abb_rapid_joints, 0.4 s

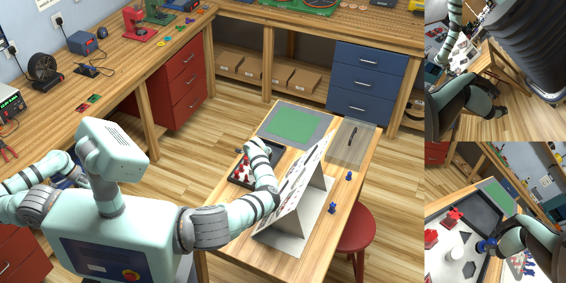R joints 50 35 -43 55 45 -67 73, 639 -310 59, 1 -1 -100, 92 -39 2, 15, tips 13 26 104, 17 53 105, 3 54 106. L joints 2 69 -15 116 122 -83 -43, 301 300 112, 0 0 -100, 0 100 0, 26, tips 12 -20 105, 18 -59 106, 4 -58 105. Torso joints 352. Base. Camera -537 -433 1320, 69 20 -69, 22 -97 -6
T_ROB_R: MoveAbsJ [50.1,34.9,-42.9,55.4,44.9,-67.2,72.9], vmax, fine, tool0;
T_ROB_R: g_MoveTo 14.6;
T_ROB_R: Set_thumb [13.3,26.1,104.4];
T_ROB_R: Set_index [17.2,52.9,104.8];
T_ROB_R: Set_middle [3.2,53.8,105.6];
T_ROB_L: MoveAbsJ [2.3,68.6,-14.7,116.1,122.2,-83.1,-42.9], vmax, fine, tool0;
T_ROB_L: g_MoveTo 25.9;
T_ROB_L: Set_thumb [12.3,-20.0,104.9];
T_ROB_L: Set_index [18.1,-58.5,105.8];
T_ROB_L: Set_middle [3.5,-58.5,105.3];
Set_torso [352.0];
Set_base [0.0,0.0,0.0];

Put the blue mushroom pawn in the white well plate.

T_ROB_R: MoveAbsJ [49.5,34.3,-43.7,55.4,42.0,-65.8,74.4], vmax, fine, tool0;
T_ROB_R: g_MoveTo 0.6;
T_ROB_R: Set_thumb [12.3,32.1,103.4];
T_ROB_R: Set_index [17.2,49.9,104.8];
T_ROB_R: Set_middle [3.2,50.4,104.1];
T_ROB_L: g_MoveTo 26.2;
T_ROB_L: Set_thumb [12.3,-20.1,104.9];
T_ROB_L: Set_index [18.1,-58.4,105.8];
T_ROB_L: Set_middle [3.6,-58.6,105.3];
Set_base [0.1,0.2,0.0];
